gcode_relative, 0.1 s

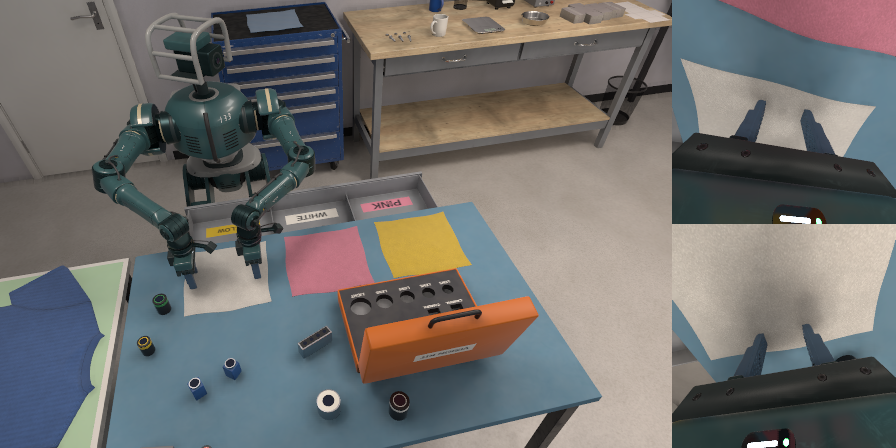R 585 -99 822, 0 0 -100, 100 -2 0, 51. L 588 92 821, 0 0 -100, 100 -2 0, 50. Base. Camera 1534 167 1857, -71 13 -69, 21 98 -3

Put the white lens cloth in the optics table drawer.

T1 G91 G1 X-0.4 Y-0.4 Z-2.8
T2 G91 G1 X-0.1 Y-0.1 Z-2.1 A0.0 B0.0 C0.0 S50.8
